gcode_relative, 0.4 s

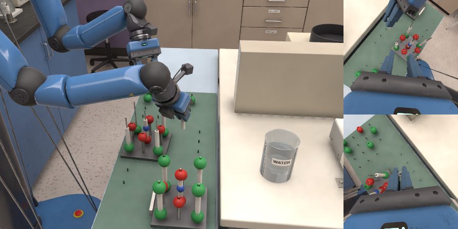R 626 -36 139, 22 52 -82, 92 -38 1, 10. L 509 51 197, 29 -50 -81, -86 -50 0, 37. Base. Camera 752 -860 714, -16 81 -57, 98 18 -2

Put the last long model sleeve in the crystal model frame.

T1 G91 G1 X-59.0 Y14.8 Z29.6 A0.0 B0.0 C0.0 S0.6
T2 G91 G1 X23.2 Y83.8 Z-31.9
